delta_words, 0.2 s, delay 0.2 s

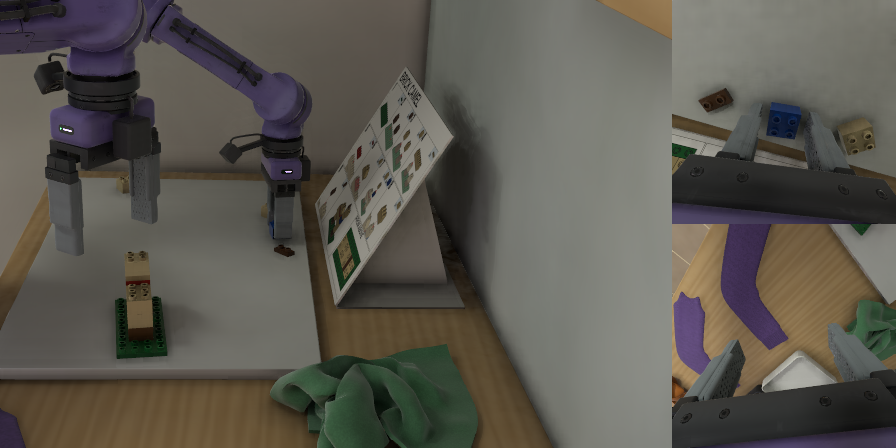R -207 381 942, 0 100 0, 53 0 85, 94. L -65 626 1581, 0 100 0, -24 0 97, 49. Base. Camera 662, 2 37 93, 100 -5 0

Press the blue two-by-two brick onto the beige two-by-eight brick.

R right 0 L down 1 tipaway 0 close 40 B500500500
